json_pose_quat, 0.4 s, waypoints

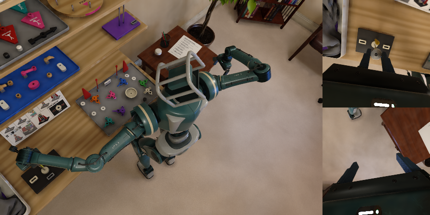R 169 -518 226, 0 0 -100, 99 -17 0, 110. L 190 786 235, 21 6 -98, 25 -97 0, 30. Base. Camera -341 561 1553, 31 -36 -88, -55 -82 15
{"right": {"position": [0.169, -0.518, 0.226], "rotation": [0.001, 0.766, 0.643, 0.001], "gripper": 0.110}, "left": {"position": [0.190, 0.786, 0.235], "rotation": [0.015, -0.986, -0.126, -0.106], "gripper": 0.030}, "base": [0.000, 0.000, 0.000]}

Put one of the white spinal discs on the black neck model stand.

{"left": {"position": [0.189, 0.785, 0.224], "gripper": 0.000}}
